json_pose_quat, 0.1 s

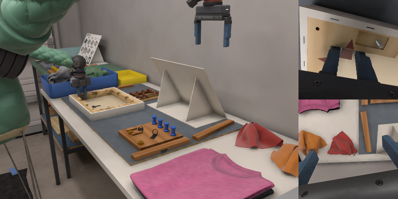R 704 -458 409, 0 0 -100, 0 100 0, 110. L 641 449 36, 0 0 -100, 99 -17 0, 26. Base. Camera -107 -1094 530, 60 74 -30, 76 -64 -4
{"right": {"position": [0.704, -0.458, 0.409], "rotation": [0.001, 0.000, -1.000, -0.001], "gripper": 0.110}, "left": {"position": [0.641, 0.449, 0.036], "rotation": [0.000, -0.765, -0.645, 0.000], "gripper": 0.026}, "base": [0.000, 0.000, 0.000]}

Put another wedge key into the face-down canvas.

{"right": {"position": [0.703, -0.458, 0.409]}, "left": {"position": [0.641, 0.449, 0.050], "gripper": 0.034}}
